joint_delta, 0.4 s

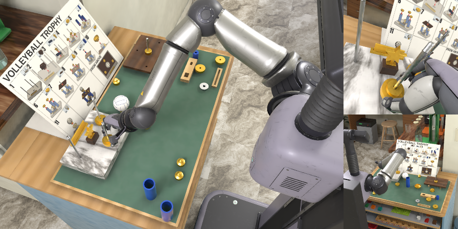R joints 115 15 44 104 -125 -52 146, 547 16 77, 19 33 -93, 87 -50 0, 21, tips 15 15 104, 13 59 105, 5 38 53, -8 36 47. Torso joints 748. Base. Camera 207 372 866, 19 -53 -83, -94 -33 -1

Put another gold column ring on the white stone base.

R483494495492482502513485t500516497i501487497m500500500r500500500 B500500500
